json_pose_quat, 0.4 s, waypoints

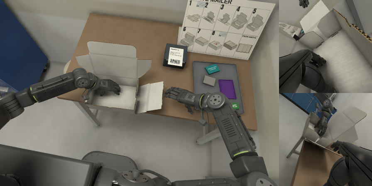R 434 -344 912, 6 15 -99, 38 91 17, 81, tips 13 -31 89, 18 110 89, 4 110 91, -11 111 87, -26 105 70. L 470 -5 813, 1 -2 -100, -31 95 -2, 77, tips 12 5 105, 17 -84 106, 3 -83 104, -11 -86 103, -23 -86 87. Base. Camera 124 -215 1652, 41 6 -91, 18 -98 1
{"right": {"position": [0.434, -0.344, 0.912], "rotation": [0.015, 0.197, 0.977, 0.082], "gripper": 0.081, "thumb": [0.013, -0.031, 0.089], "index": [0.018, 0.110, 0.089], "middle": [0.004, 0.110, 0.091], "ring": [-0.011, 0.111, 0.087], "little": [-0.026, 0.105, 0.070]}, "left": {"position": [0.470, -0.005, 0.813], "rotation": [0.004, -0.156, 0.988, -0.011], "gripper": 0.077, "thumb": [0.012, 0.005, 0.105], "index": [0.017, -0.084, 0.106], "middle": [0.003, -0.083, 0.104], "ring": [-0.011, -0.086, 0.103], "little": [-0.023, -0.086, 0.087]}, "base": [0.000, 0.000, 0.000]}

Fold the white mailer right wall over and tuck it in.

{"right": {"position": [0.419, -0.342, 0.853], "rotation": [0.014, 0.099, 0.987, 0.126], "thumb": [0.012, -0.031, 0.089], "index": [0.018, 0.111, 0.089], "little": [-0.026, 0.106, 0.070]}, "left": {"position": [0.470, -0.003, 0.804], "rotation": [0.000, -0.156, 0.988, -0.008], "gripper": 0.080, "thumb": [0.013, 0.007, 0.105], "index": [0.017, -0.085, 0.106], "middle": [0.003, -0.086, 0.105], "ring": [-0.011, -0.086, 0.102]}}
